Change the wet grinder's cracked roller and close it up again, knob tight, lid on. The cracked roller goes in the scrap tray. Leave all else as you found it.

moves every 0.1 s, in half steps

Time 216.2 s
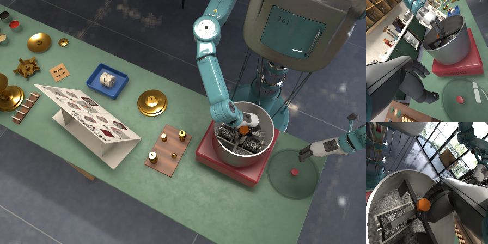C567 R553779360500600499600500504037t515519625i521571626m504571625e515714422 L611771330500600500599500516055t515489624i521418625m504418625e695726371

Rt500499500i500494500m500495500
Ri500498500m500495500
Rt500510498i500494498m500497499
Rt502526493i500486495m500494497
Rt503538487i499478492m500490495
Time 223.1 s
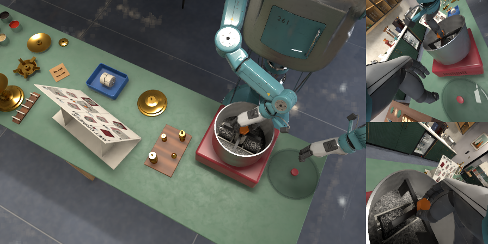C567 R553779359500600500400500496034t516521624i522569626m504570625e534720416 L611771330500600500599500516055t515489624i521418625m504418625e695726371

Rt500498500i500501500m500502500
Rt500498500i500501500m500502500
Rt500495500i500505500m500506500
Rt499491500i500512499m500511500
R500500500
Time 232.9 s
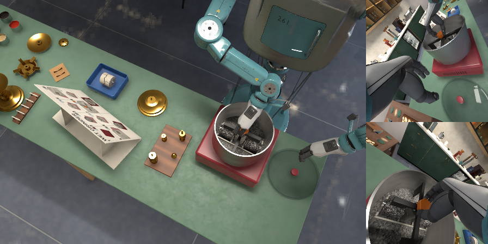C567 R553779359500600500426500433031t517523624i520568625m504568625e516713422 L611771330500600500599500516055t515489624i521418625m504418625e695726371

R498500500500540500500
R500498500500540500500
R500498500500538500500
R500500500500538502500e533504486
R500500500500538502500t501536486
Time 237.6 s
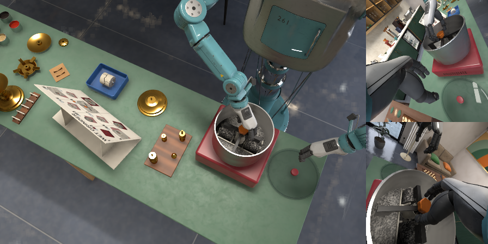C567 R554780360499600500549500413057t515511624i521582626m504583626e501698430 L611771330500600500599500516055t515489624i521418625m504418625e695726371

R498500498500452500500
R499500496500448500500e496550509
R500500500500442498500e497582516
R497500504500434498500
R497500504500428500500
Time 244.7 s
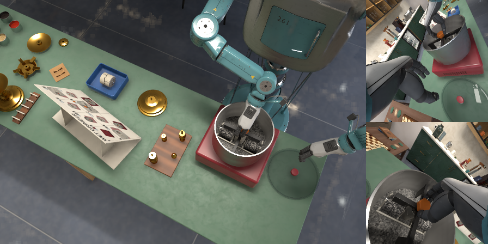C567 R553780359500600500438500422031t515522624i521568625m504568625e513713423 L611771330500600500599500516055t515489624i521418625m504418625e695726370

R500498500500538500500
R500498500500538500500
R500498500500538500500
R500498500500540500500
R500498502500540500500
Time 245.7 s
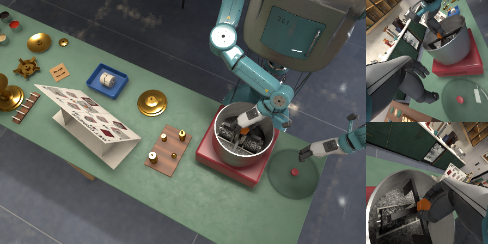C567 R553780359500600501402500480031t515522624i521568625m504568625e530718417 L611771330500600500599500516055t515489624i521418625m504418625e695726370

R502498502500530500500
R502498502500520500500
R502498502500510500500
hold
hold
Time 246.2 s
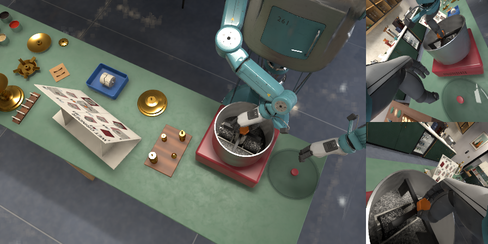C567 R553780359500600501400500497032t515522624i521568625m504569626e534719416 L611771329500600500599500516055t515489624i521418625m504418625e695726370

Rt503525493i500484495m501490497
Rt501506499i500496499m500498499
Rt500499500i500501500m500501500
Rt499499500i499501500m500501500
Rt499498500i499501500m500501500
Rt500498500i499501500m500502500
Rt500494499i500506499m500506499
Rt500491500i500513499m500511499
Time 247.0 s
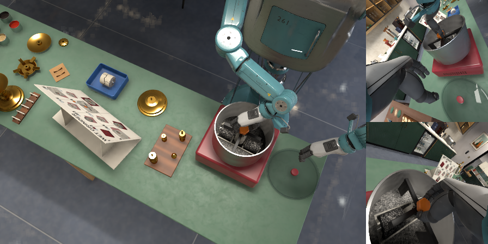C567 R553779359500600501400500496040t515518624i521573626m504573626e534719416 L611771330500600500599500516055t515489624i521418625m504418625e695726371

hold
Rt500496500i500506500
Rt500499500
hold
Ri500499500
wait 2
R500500500500490500500
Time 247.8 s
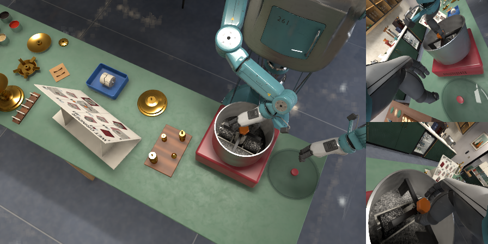C567 R553779359500600501400500496057t515511624i521583625m504583625e534719416 L611771330500600500599500516055t515489624i521418625m504418625e695726370

R500500500500476500500
R500500500500462500500
R502500500500452500500e457486510
R502500500500438500500
R502500500500428500500
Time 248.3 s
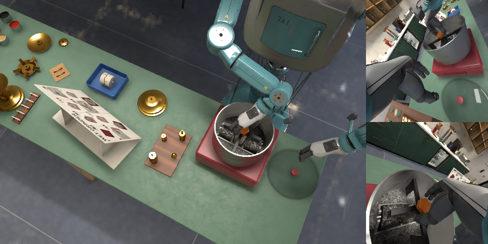C567 R553779359499600501408499461057t515511624i521583625m504583625e525717418 L611771330500600500599500516055t515489624i521418625m504418625e695726371

R500500500500422498500
R500500500500420498500e433476528
R500500500500420500500
R500500500500422500500
R500500502500422498500e447474530
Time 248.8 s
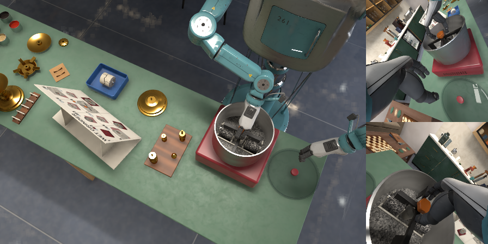C567 R554779359498600500456500410057t515511624i521582625m504583625e509711425 L611771330500600500599500516055t515489624i521418625m504418625e695726371

R500500502500422498500
R500500500500422498500
R500500500500420498500e470466519
R498500502500420498500
R498500502500422498500
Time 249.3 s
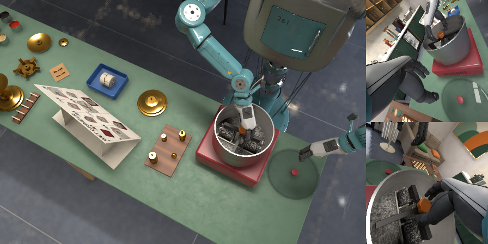C567 R554780360499600500526500403057t515511624i521582625m504583625e500703431 L611771330500600500599500516055t515489624i521418625m504418625e695726371

R498500500500434498500
R498498498500446500500
R499500496500450500500
R500500498500446500500e498554508
R500500502500440500500e499580514
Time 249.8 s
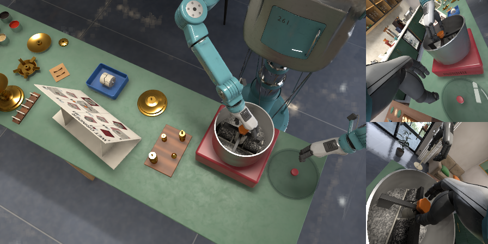C567 R554780359499600500571500429057t515511624i521582625m504583625e501701430 L611771330500600500599500516055t515489624i521418625m504418625e695726371

R497500504500434500500
R498500500500426500500
R502500498500424500500
R502500500498434500500
R500500500498446500500
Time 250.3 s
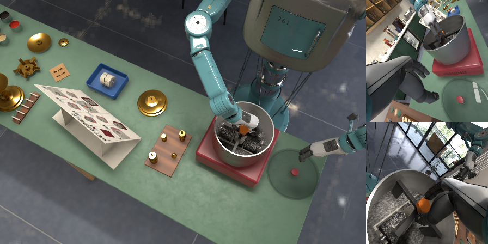C567 R553780360500600499598500483057t515511624i521582625m504583625e509714426 L611771330500600500599500516055t515489624i521418625m504418625e695726371

R498502502500460500500
R500500500502472500500
R500500500
R500500500500496502500
hold
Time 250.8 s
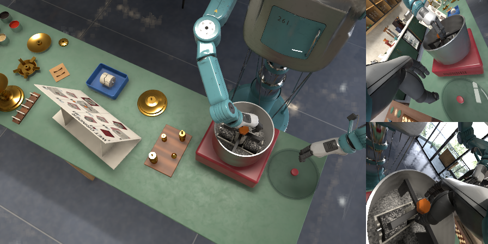C567 R553780360501600500600499504057t515511624i521582625m504583625e516714422 L611771330500600500599500516055t515489624i521418625m504418625e695726371

hold
Rt500502500i500498500m500499500
Rt500505500i500495500m500495500
Rt500505500
Rt500505500i500495500m500495500
Rt500504500i500495500m500495500
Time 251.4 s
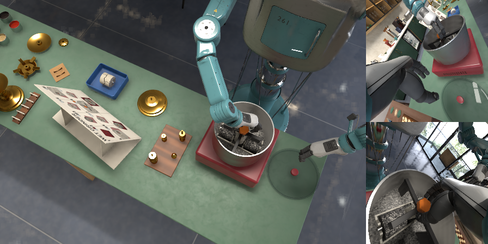C567 R553780360500600500600500504047t515516624i521578625m504578625e515714422 L611771330500600500599500516055t515489624i521418625m504418625e695726371

Rt500504500m500495500
Rt500504500i500496500m500495500
Rt500504500i501496500m500495500
Rt500504500i501496500m500495500
Rt500499500i500496500m500495500
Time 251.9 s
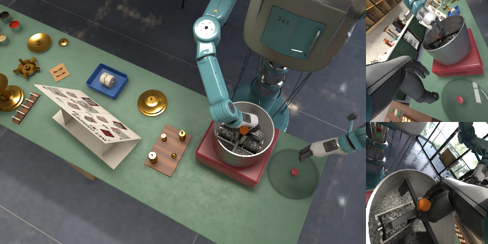C567 R553780360500600500600500504036t515520625i521571625m504570625e515714422 L611771330500600500599500516055t515489624i521418625m504418625e695726371

Ri500496500m500501500
Rt501511498i499495499m500497499
Rt502527493i499487496m501493497
Rt503534489i499482494m501489496
Rt502526492i500485496m500491497
Rm500490497
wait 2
R500500498500506500500
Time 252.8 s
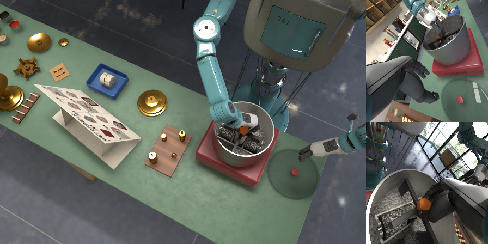C567 R553780360500600500600500504032t516523624i522569625m504570625e515714422 L611771330500600500599500516055t515489624i521418625m504418625e695726371

R500500498500512500500
R500500498500518500500
R500500498500524500500e475492513
R500500498500530500500t501527492i498483495
R502500500500536500500t502529491i498482495m500489497
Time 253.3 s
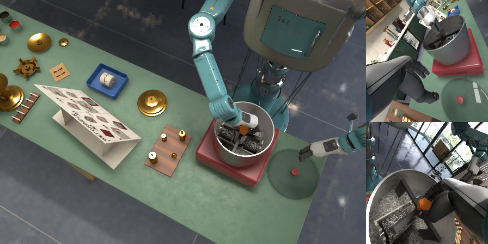C567 R553780360500600500599500486032t516523624i522569625m504570625e510713425 L611771330500600500599500516055t515489624i521418625m504418625e695726371

R502500498500538500500t502531490i499481494m501488496
R500500498498540500500t503535488i499479493m501487496
R500500498498540500500
R500500498500538500500t503536486i499478492m500487495e477478514
R500500498500538500500
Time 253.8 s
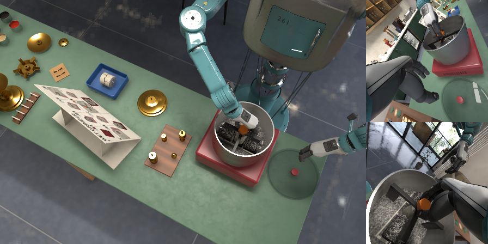C567 R553780360500600499588500453031t516523624i521568625m504569625e503710431 L611771330500600500599500516055t515489624i521418625m504418625e695726371

R500500498500538500500
R500500498500540500500
R500500498500540500500
R500500498500540500500
R500500498500538500500
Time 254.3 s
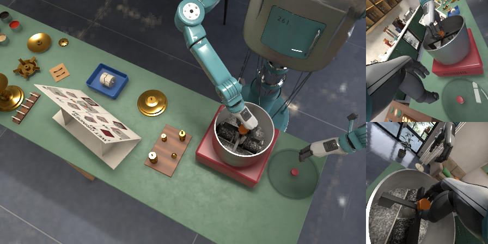C567 R553780360499600499567500426031t515523624i522568625m504569625e500703431 L611771330500600500599500516055t515489624i521418625m504418625e695726371

R500500498500538498500e504474493
R500500498500540498500
R500500498500540500500
R500500498500540500500
R500500498500540500500
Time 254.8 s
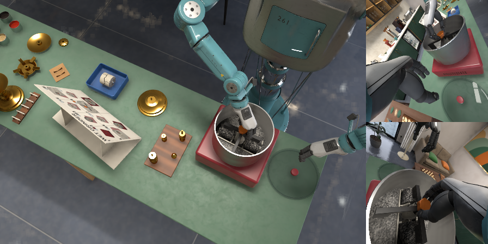C567 R554780360499600500538500408031t515523624i522568625m504569625e500702431 L611771330500600500599500516055t515489624i521418625m504418625e695726371

R500500498500540500500
R500500498500540500500
R500500498500538500500e509514494
R500500498500538500500
R500500498500540500500
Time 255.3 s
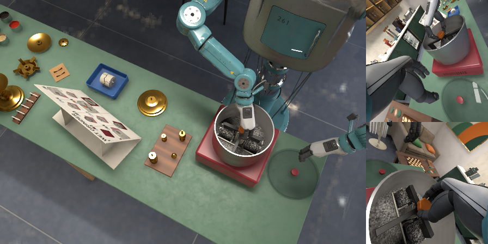C567 R554780359499600500504500400031t515523624i522568625m504569625e501707431 L611771330500600500599500516055t515489624i521418625m504418625e695726371

R500500498500540500500
R500500498500538500500
R500500498500538500500
R500500498500538500500e523508484
R500500498500540500500
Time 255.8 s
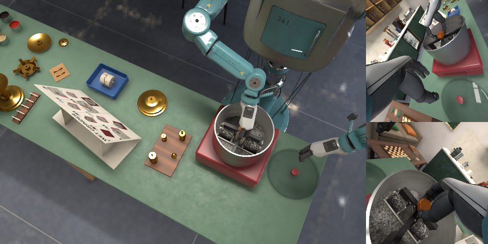C567 R554780359500600500470500405031t514523624i522568625m504569625e506711428 L611771330500600500599500516055t515489624i521418625m504418625e695726371

R500500498500540500500
R500500500500538500500t506536486
R500500500500538500500
R498500500502538500500
R500500500502538500500e532508482
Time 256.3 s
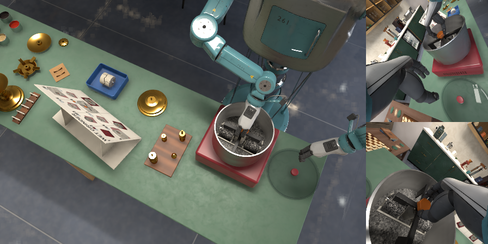C567 R553780359500600500439500421031t515523624i522568625m504569625e513714424 L611771330500600500599500516055t515489624i521418625m504418625e695726371

R500500500500538502500
R500500500500540502500
R498500500500540500500
R498500500500538500500
R498500500500538500500e533504486
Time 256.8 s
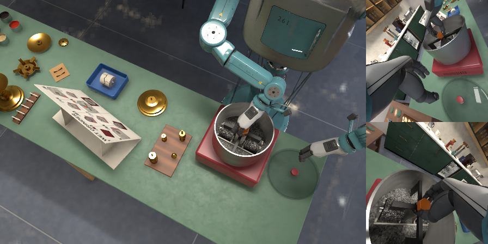C567 R553780359500600500415500447031t515523624i522568625m504569625e521717420 L611771330500600500599500516055t515489624i521418625m504418625e695726371

R500500500500538500500
R500498500500538500500
R498498500500538500500
R500498498500540500500
R500498498500538500500
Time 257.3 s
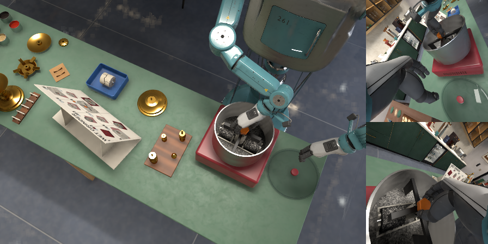C567 R553780359500600501402500479031t515523624i522568625m504569625e530719417 L611771330500600500599500516055t515489624i521418625m504418625e695726371

R500498500500530502500
R500498500500522502500
R500498500500512500500
hold
hold
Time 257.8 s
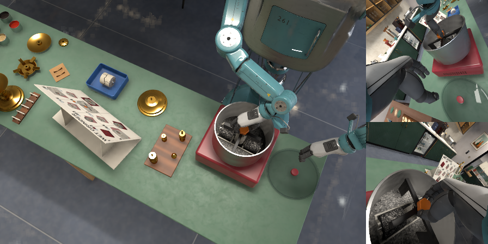C567 R553780359500600501400500496031t515523624i522568625m504569625e535720416 L611771330500600500599500516055t515489624i521418625m504418625e695726371

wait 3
R500498498
hold
hold
Rt504528491i498483495m501489496
Rt501510498i499494499m500496499
Rt500499500i500501500m500501500
Rt500499500i501501500m500501500
Rt500499500i501501500m500502500
Rt501499500i500502500m500502500
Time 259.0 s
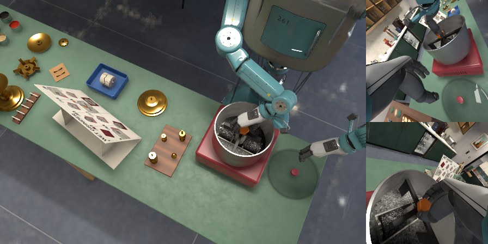C567 R553780359500600501400500496036t515520624i523570625m504572626e535720416 L611771330500600500599500516055t515489624i521418625m504418625e695726371

Rt501494500i500506500m500505500
Rt500490500i499511500m500510500
hold
Rt500495500
Rt500499500
hold
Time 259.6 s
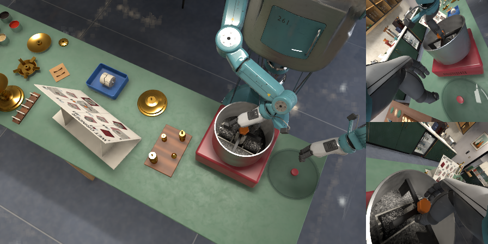C567 R553780359500600501400500496056t515511624i522582625m504582626e535720416 L611771330500600500599500516055t515489624i521418625m504418625e695726371

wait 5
R500502502
hold
hold
hold
R500500500500490500500
R500500500500478500500
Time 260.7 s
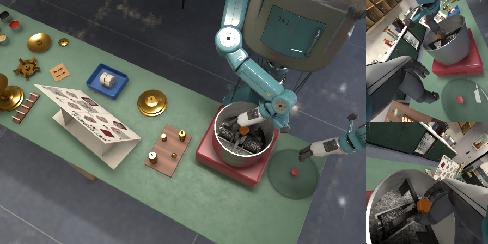C567 R553780359500600501400500493056t515511624i522582625m504582626e534720417 L611771330500600500599500516055t515489624i521418625m504418625e695726371

R500500500500464500500e466490506
R500500500500452500500
R500500500500438500500
R500500500500426500500
R502500502500422500500e432478523
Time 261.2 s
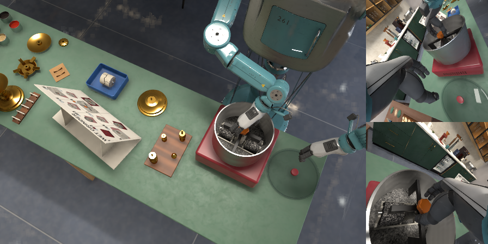C567 R553780359499600500414499448056t515511624i522582625m504582626e522717420 L611771330500600500599500516055t515489624i521418625m504418625e695726371

R502500502500422500500
R500500500500422498500
R500500500500420498500e441474531
R500500502500420498500
R500500502500422498500
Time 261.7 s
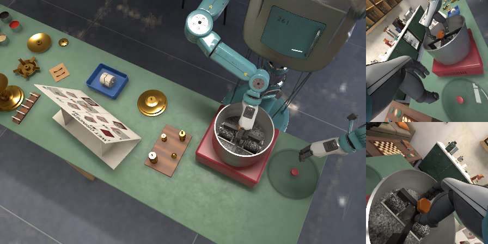C567 R553780359499600500469500405056t515511624i522582625m504582626e506711427 L611771330500600500599500516055t515489624i521418625m504418625e695726371

R500500500500422498500e460472525
R500500500500422500500
R500500500500420500500
R500500502500422498500
R498500500500432498500
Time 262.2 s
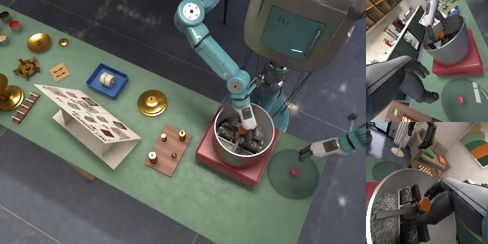C567 R554780360499600500539500408056t515511624i522582625m504582626e500702431 L611771330500600500599500516055t515489624i521418625m504418625e695726371

R498498498500444498500
R499498496500448500500
R500500498500444500500e500544508
R500500502500440500500e504576513
R497500504500434500500
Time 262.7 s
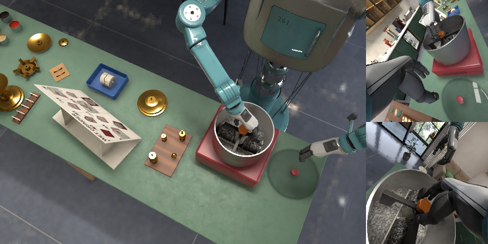C567 R553780360500600500579500438056t515511624i522582625m504582626e501707431 L611771330500600500599500516055t515489624i521418625m504418625e695726371

R498502502500426500500
R502502500500426500500
R502500500500434500500
R500498500500446500500
R498500500500460500500
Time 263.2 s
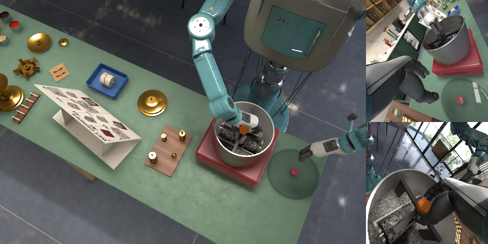C567 R553780360501600500600499492056t515511624i522582625m504582626e512714425 L611771330500600500599500516055t515489624i521418625m504418625e695726371

R498502500500474500500
R500500500
hold
hold
hold
